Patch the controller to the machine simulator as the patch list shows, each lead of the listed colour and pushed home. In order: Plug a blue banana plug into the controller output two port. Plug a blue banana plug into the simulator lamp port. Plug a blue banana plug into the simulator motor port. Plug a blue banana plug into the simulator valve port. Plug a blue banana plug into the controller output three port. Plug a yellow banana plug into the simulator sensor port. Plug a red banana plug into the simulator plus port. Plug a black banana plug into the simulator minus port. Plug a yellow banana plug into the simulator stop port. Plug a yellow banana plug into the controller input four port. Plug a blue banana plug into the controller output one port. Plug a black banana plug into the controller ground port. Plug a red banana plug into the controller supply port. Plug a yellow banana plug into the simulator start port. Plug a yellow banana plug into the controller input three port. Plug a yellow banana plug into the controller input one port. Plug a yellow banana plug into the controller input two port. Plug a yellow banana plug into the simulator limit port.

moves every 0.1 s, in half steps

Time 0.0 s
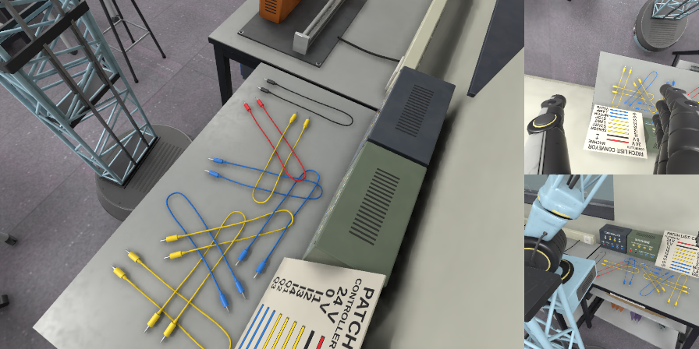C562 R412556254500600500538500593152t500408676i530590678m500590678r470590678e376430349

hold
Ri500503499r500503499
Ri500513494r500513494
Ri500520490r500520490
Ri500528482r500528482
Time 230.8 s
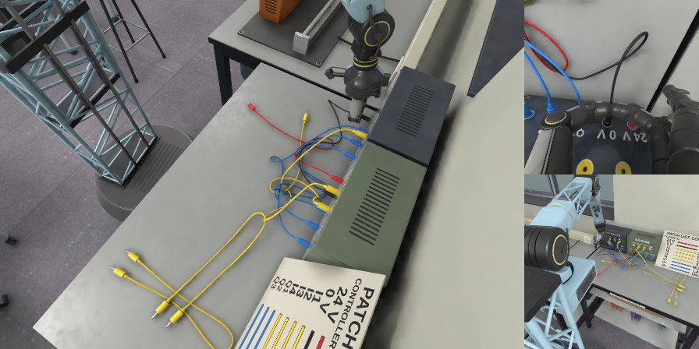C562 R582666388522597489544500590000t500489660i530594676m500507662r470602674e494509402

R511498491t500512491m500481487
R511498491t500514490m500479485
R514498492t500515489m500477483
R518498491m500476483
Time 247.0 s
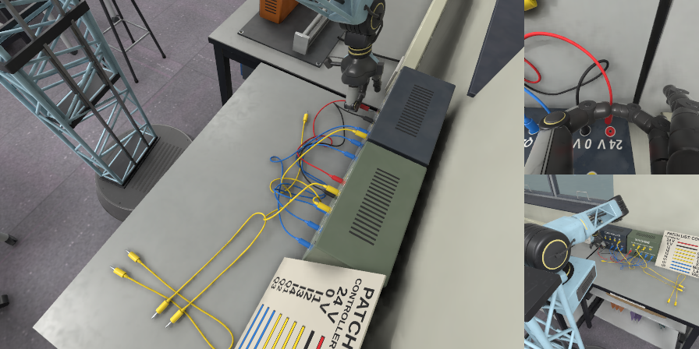C562 R584669401526595485552499585000t500488659i530595676m500507661r470595676e480539366

Rt500511493i500498501m500483489r500498501
Rt500508495i500497501m500487492r500497501
Ri500499500r500499501
hold
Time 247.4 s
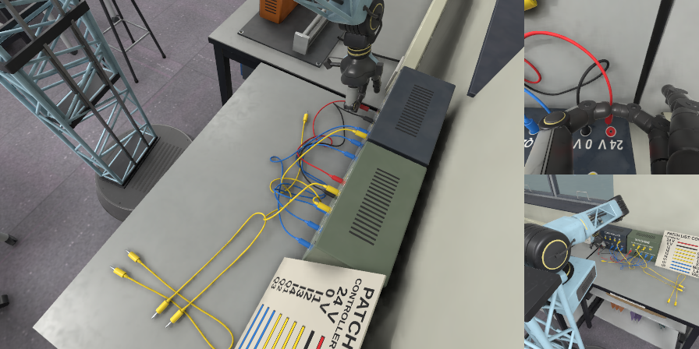C562 R584669400527595485552499585000t500488659i530592677m500507662r470592677e480539365

R500498500i500502499r500501499
Rr500501499
hold
hold
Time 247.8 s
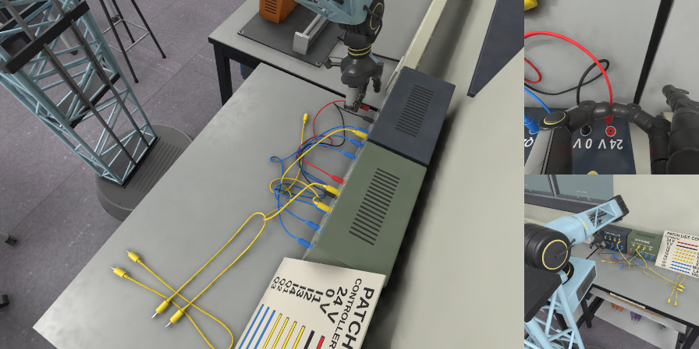C562 R584669401527595485552499585000t500488659i530594677m500507662r470593676e480539365

R504498502r500501500
R508496504
R509494505
R507494505
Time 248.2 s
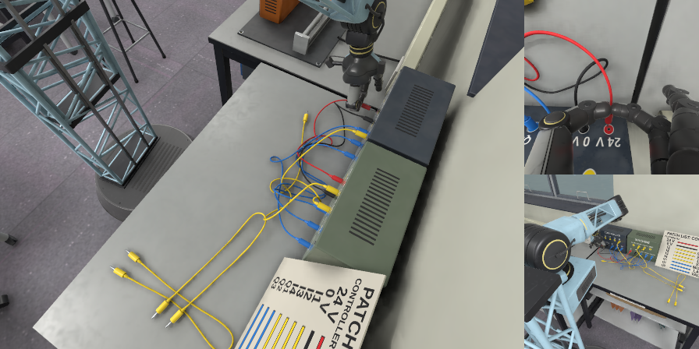C562 R585668401527595484552499585000t500488659i530594677m500508662r470595676e481539367

R504496502
hold
hold
hold
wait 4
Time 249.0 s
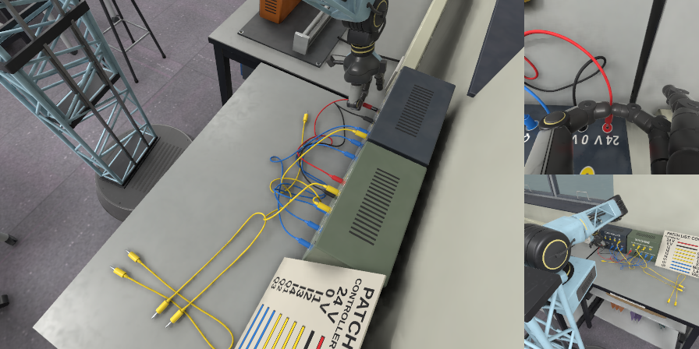C562 R586668401527595485552499585000t500488659i530594677m500507662r470594676e481539367

R503498498
R505498496
R508502497
R509502495
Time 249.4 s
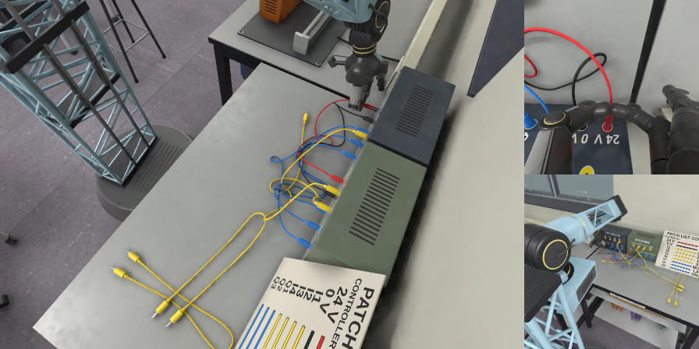C562 R587668401527595485552499585000t500488659i530594677m500507662r470594676e481539367

R506498495
R502494493
R501492492
R504494492t500509494i500501500m500485490
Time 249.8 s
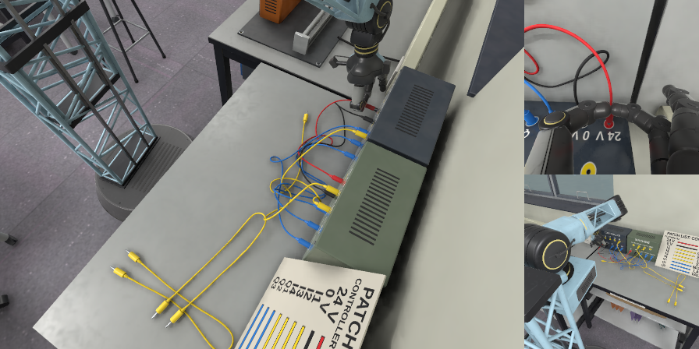C562 R588667399527595485552499585000t500488659i530594677m500507662r470594676e481539367

R507496492t500511493m500483489
R511498491t500513491m500480486
R511500491t500514490m500478484
R509500493t500515490m500476483e501514502
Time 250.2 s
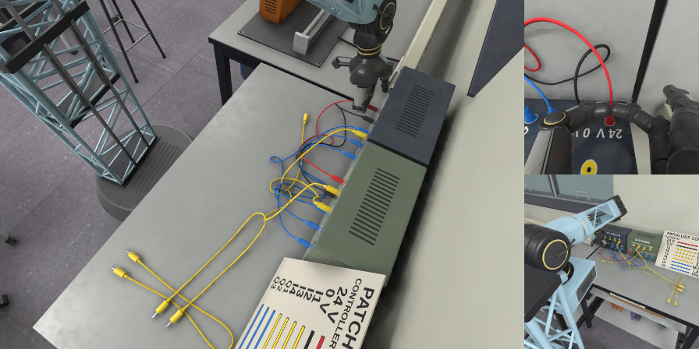C562 R589667398526595485552499585000t500488659i530595676m500507661r470594676e482539368

R512500493
R514500489
R516498488
hold
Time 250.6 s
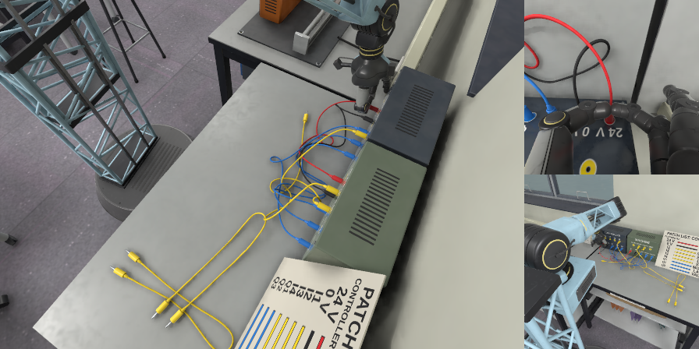C562 R590667398526595485552499585000t500488659i530595676m500507661r470594676e482541368

hold
R506498495t500514491i500501499m500477484r500501499
R505498496t500506494i500510495m500488490r500511495
R505492496t500494500i500517491m500505497r500517491
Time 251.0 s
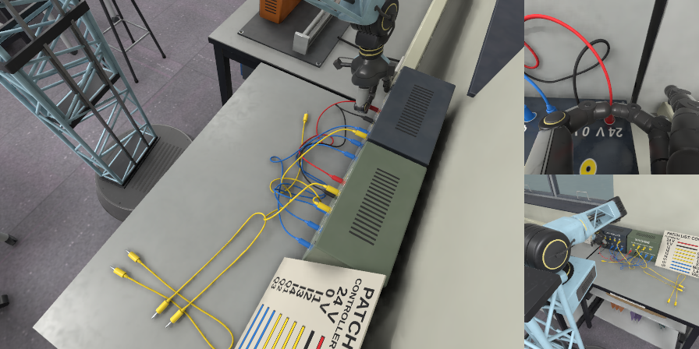C562 R590667398527595485552499585000t500487658i530600674m500507661r470600674e482541368

R505484496t500488500i500522487m500515499r500522486
R505476496t500486501i500518488m500517500r500517488
R502470496t500486501i500513490m500513502r500515488
R489464506t500494500i500508493r500511492
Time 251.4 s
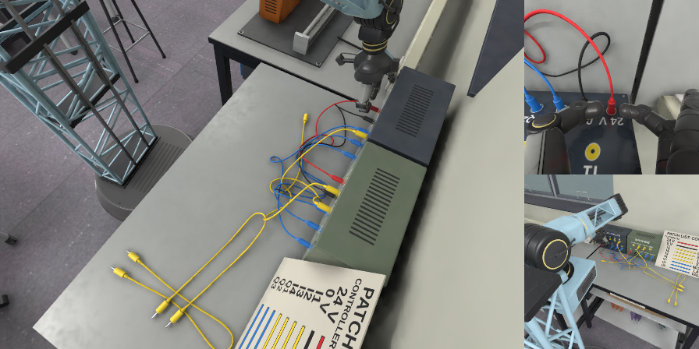C562 R591662397527595484552499585023t500476659i530620661m500522660r470615665e481537367

R477458516500502500500t500499499m500501500r500512490e494466482
R472454520500510500500i500504496r500512490
R466454512501522502500r500504496
R452446507504534502500i500505496r500502498
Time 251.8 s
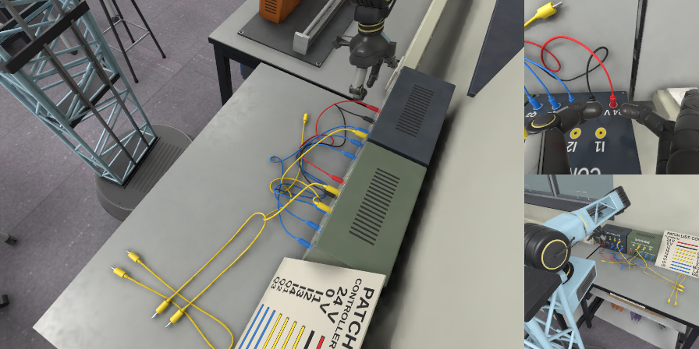C562 R583652400525595482562499578025t500474657i530621660m500523660r470624658e480528364

R433438499504542502500e478438469
R415440480503548500500i500503497e467440455
R403452465504550502500e458444447
R399466450504548502500r500503497e454450445
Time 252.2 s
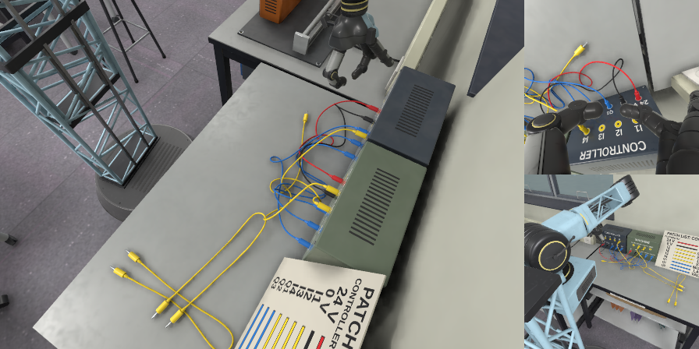C562 R565640395518596477585496552025t500474658i530625657m500523660r470623659e473515354

R400478442504546502500e450462443
R402482435504544502500e443464441
R401488430504542502500e442472444
R403490426501544502500e438472444
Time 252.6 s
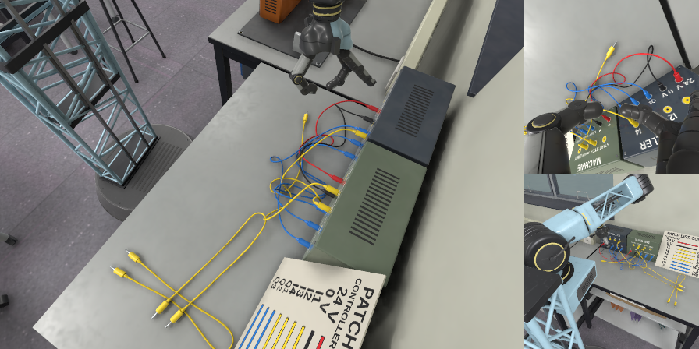C562 R543636381511596475598494521025t500474658i530625657m500523660r470623659e460506341

R405492425501544502500e438476447
R409494424503544500500e433476448
R408494423503544500500e430478451
R409496421501544502500e430480454
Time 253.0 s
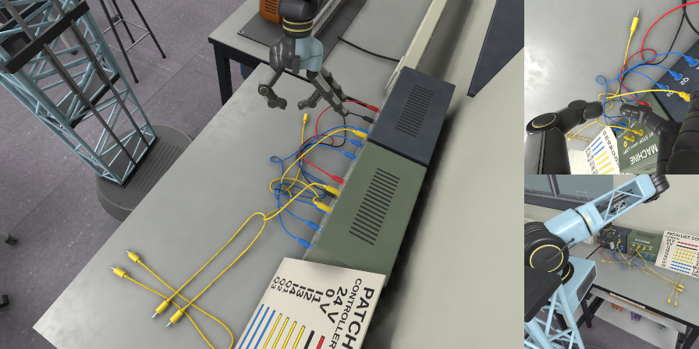C562 R523635364504596474599493488025t500474658i530625657m500523660r470623659e445501330

R411496420501542502500e426482454
R411500420502542499500e421486455
R411504420502542499500e421488458
R413504419502542499500e423488464
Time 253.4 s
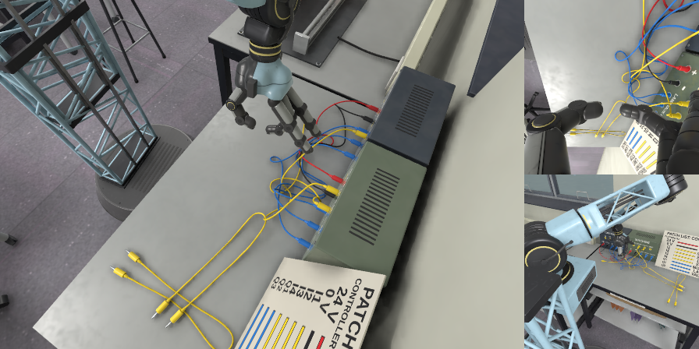C562 R503635347497597475590492457025t500474658i530625657m500523660r470623659e428498320

R415504419500542500500e419488465
R414506420500540500500e418494468
R414510420502542499500e419496472
R414514420500544497500e422498475
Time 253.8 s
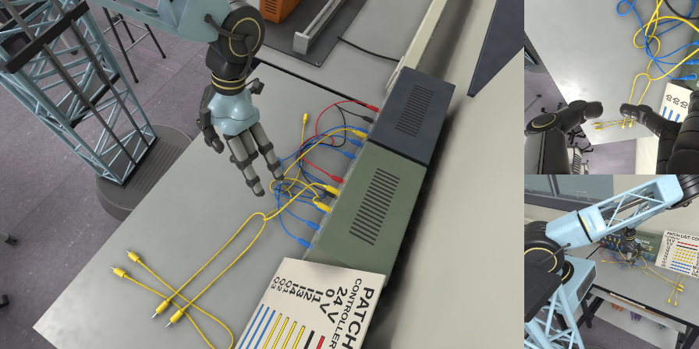C562 R484637329491597478571491431025t500474658i530625657m500523660r470623659e410496313

R415516419499544498500e420502477
R415514419499544498500e424504481
R415516419499546498500e424504484
R415518419499548498500e425506486
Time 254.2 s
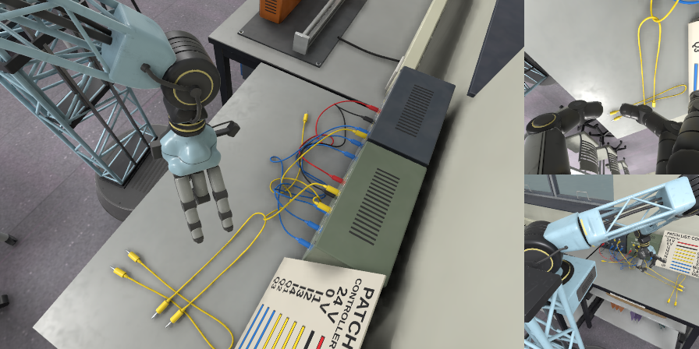C562 R465640311485597481543489410025t500474658i530625657m500523660r470623659e392496308

R415520419499548498500e426510487
R418526419499548498500e430516489
R419534421498550497500e434524491
R422542424498552497500e443530492
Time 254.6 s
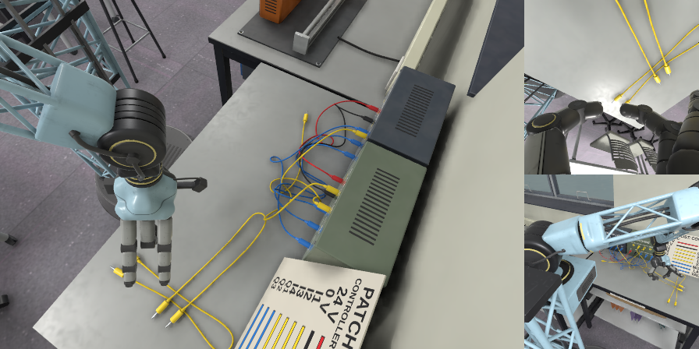C562 R447647294481597487506488401025t500474658i530625657m500523660r470623659e377500306

R428548429498554497500e453538492
R443558441496554498500e467552491
R455566454496554498500e483560491
R471568470497550500500e489560493
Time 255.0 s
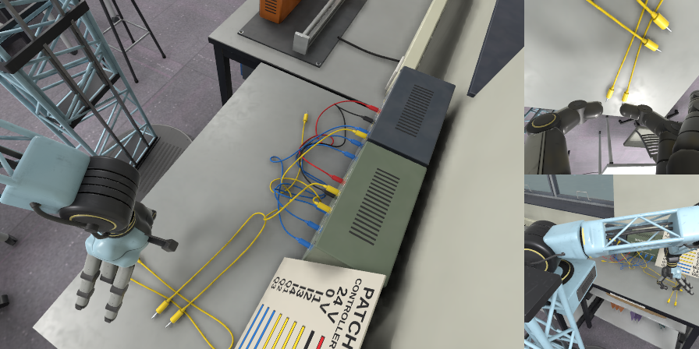C562 R435660282478597495465487407025t500474658i530625657m500523660r470623659e369511304

R482564481497544500500e501556494
R491552489496534498500e505542496
R498538494496524498500e506530498
R499520498497512500500e504516499
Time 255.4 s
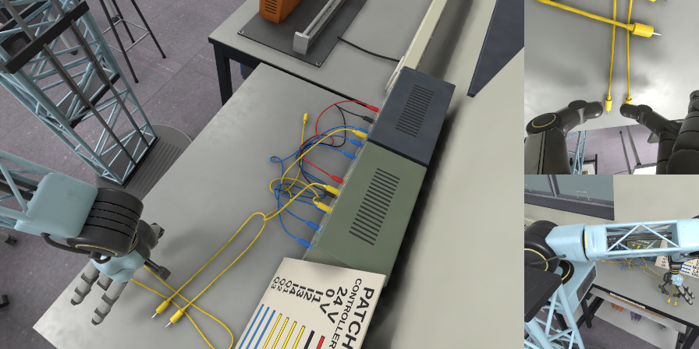C562 R433671280478598498444486419025t500474658i530625657m500523660r470623659e369521303

Re500504500
hold
R498498501500500500500
hold
hold
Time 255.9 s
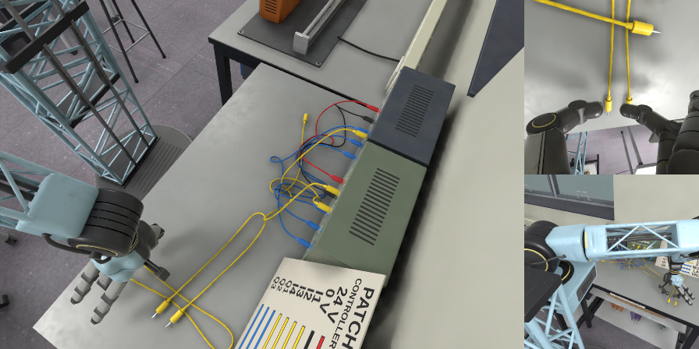C562 R433671280478598498443486419025t500474658i530625657m500523660r470623659e369522303

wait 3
R500502500t500503500m500496500r500502498
R502506499t500501500m500498499
R503510500t500505498i500495504m500491496r500499500
R501512502t500502500i500500501m500498500r500503498
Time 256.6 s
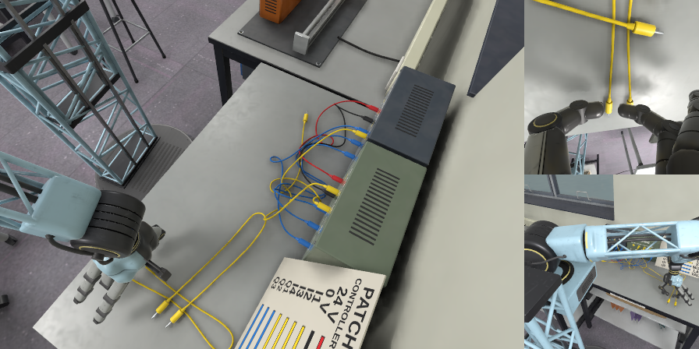C562 R433672280478598498443486419018t500477657i530623658m500518658r470620661e370523303

R500512500t500501500m500498500
R502510499500502500500t500506498i500497503m500492497r500502498
R502510499t500501501i500501499m500501501r500503497
R500510500t500503499i500499501m500496499r500501499
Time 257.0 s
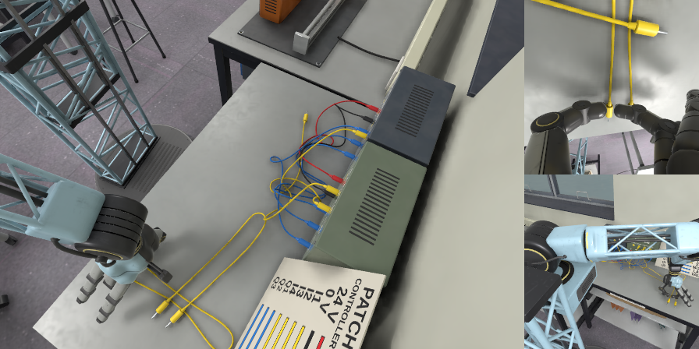C562 R433675280478597499443486419011t500480657i530622659m500515658r470620661e370525303

R501510502t500499502i500503498m500505503r500505496
R501510502t500499501e502514499
R501512502e499514498
R500512500
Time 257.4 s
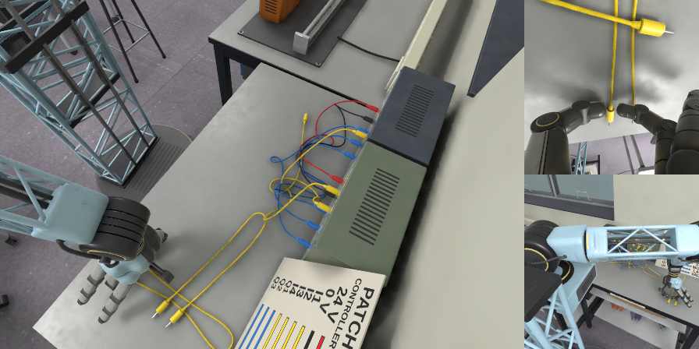C562 R433678280478597499443486419015t500479658i530623658m500518660r470624657e371527303

R500510500i500502498
R500510500
R500512500
R499508498
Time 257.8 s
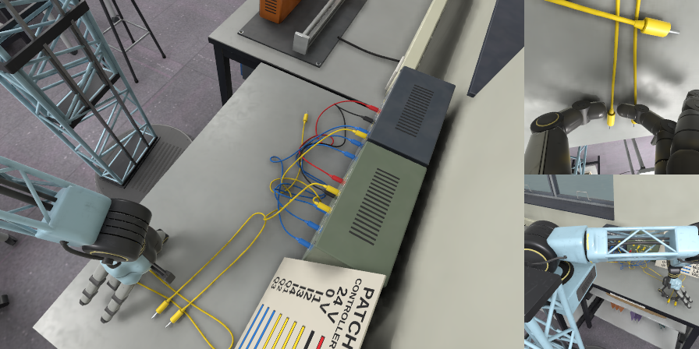C562 R434679280478598499443486419015t500480657i530623659m500518660r470625657e371529303

R500498500
hold
hold
hold
hold
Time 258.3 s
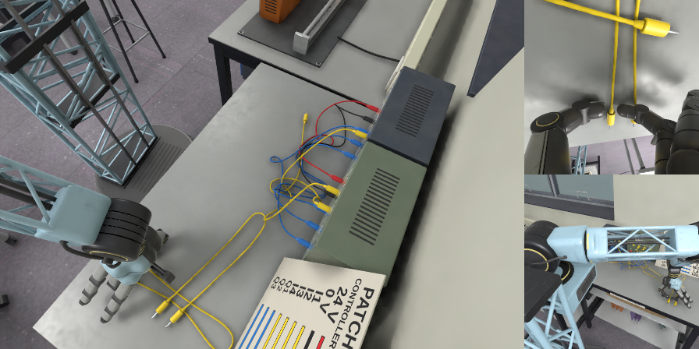C562 R434679280478598499443486419016t500479658i530623659m500518660r470625657e371528303

hold
R499500498t500503500i500502498m500496500
Rt500505500m500495500
Rm500495500
Rt500504500i500502498m500495500
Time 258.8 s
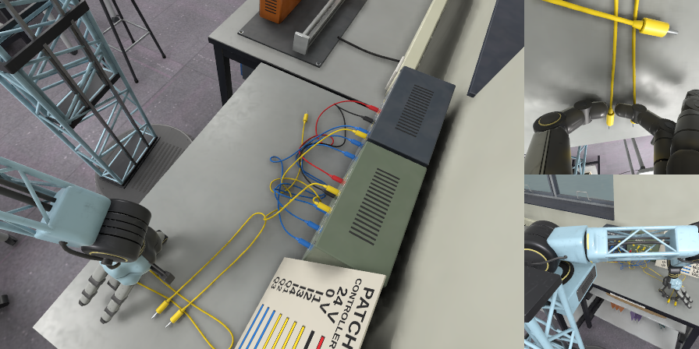C562 R433679280478598499443486419009t500482658i530623659m500515660r470625657e371528303

Rt500504500m500495500
Rm500495500
Rt500504500m500495500
Rt500504500
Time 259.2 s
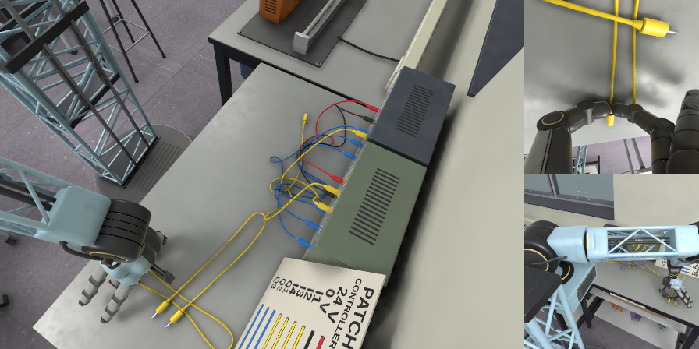C562 R433679280478598499443486419000t500486658i530622660m500509660r470625657e371528303

Rt500504500m500496500
Rt500505500m500494500
Rt500505499m500494499
R498500501t500504497m500494496r500499501
